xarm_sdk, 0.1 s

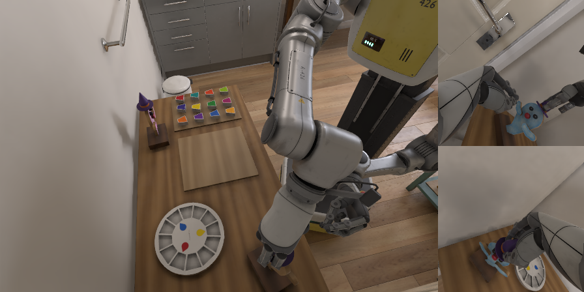R 741 249 199, -1 2 -100, 97 26 -1, 23, tips 15 31 134, 26 70 135, 7 69 135, -11 46 60. L 597 264 143, 100 -8 1, -8 -100 0, 0, tips 19 -51 132, 26 -57 136, 5 -43 129, -11 -47 60. Camera 886 307 689, -29 -57 -77, -85 52 -7
right.set_servo_cartesian([740.6, 248.7, 199.2, -179.7, -1.0, 105.0])
right.set_gripper_position(188)
right.move_thumb(15.3, 30.5, 134.0)
right.move_index(25.8, 69.8, 135.1)
right.move_middle(6.9, 69.4, 134.5)
right.move_ring(-10.8, 46.5, 59.7)
left.set_servo_cartesian([597.4, 264.0, 143.4, 25.9, -89.6, 149.7])
left.set_gripper_position(0)
left.move_thumb(18.7, -50.6, 132.2)
left.move_index(26.4, -56.7, 136.2)
left.move_middle(5.2, -43.2, 129.2)
left.move_ring(-11.1, -46.5, 60.0)

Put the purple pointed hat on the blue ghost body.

right.set_servo_cartesian([739.9, 248.5, 195.8, -179.4, -0.9, 105.0])
right.set_gripper_position(68)
right.move_thumb(15.3, 32.5, 134.0)
right.move_index(25.8, 67.8, 135.1)
right.move_middle(6.9, 68.4, 134.6)
left.set_servo_cartesian([598.0, 264.1, 143.2, 18.4, -89.7, 157.2])
left.set_gripper_position(5)
left.move_thumb(20.6, -71.1, 122.0)
left.move_index(21.7, -40.9, 129.6)
left.move_middle(5.5, -43.0, 128.8)
left.move_ring(-11.1, -46.1, 60.4)
